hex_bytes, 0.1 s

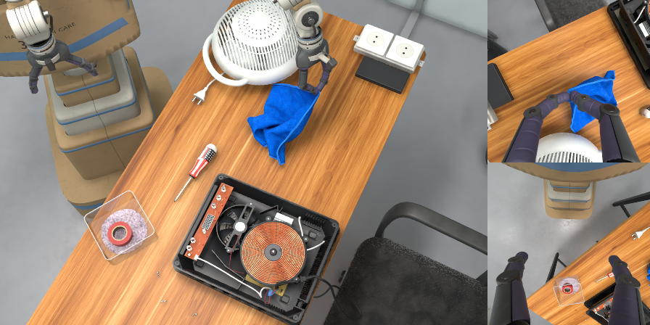R -487 1227 761, 0 100 0, 95 0 30, 126, tips 0 -74 146, 0 74 147. L 130 1323 780, 16 94 -30, -79 -6 -61, 0, tips 0 9 144, 0 -6 145. Camera 1488, -4 92 40, 100 4 0

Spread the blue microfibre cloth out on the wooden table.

80080080080080080000080080080080080080085E7318817D48307A5FFF800800800800800800
